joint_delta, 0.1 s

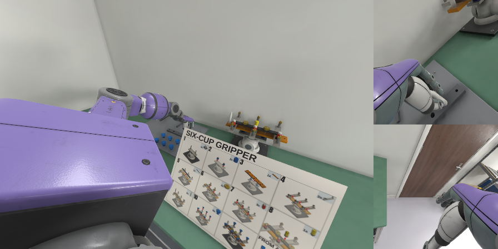R joints 45 110 21 99 103 -92 23, 380 -438 475, 0 0 -100, 98 -18 0, 96, tips 15 -12 123, 21 106 124, 4 106 125, -13 107 122. L joints 88 90 -88 68 112 -29 -17, 430 655 61, 3 0 -100, -96 -27 -3, 8, tips 15 -34 125, 24 -56 126, 6 -59 125, -10 -40 66. Torso joints 431. Base. Head 63 32. Camera 127 80 516, 39 76 -52, 89 -45 0

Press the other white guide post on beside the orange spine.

Rt500500500 L504504505505490492508499t500501500i500500499m500504500r500500500 B500500500 E499500
